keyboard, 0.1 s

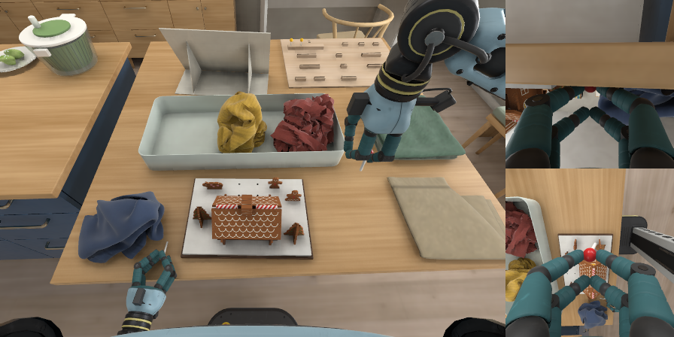R 197 336 275, 0 100 0, 0 0 -100, 12, tips 19 -14 131, 19 15 131, -19 7 128, -19 -7 129. L -248 653 164, 7 16 99, -100 0 7, 12, tips 19 15 131, 19 -14 131, -19 -7 128, -19 7 128. Base. Head 0 55. Camera 687, 0 82 57, 100 0 0

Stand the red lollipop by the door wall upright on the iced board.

R> x12 L> r6 x12
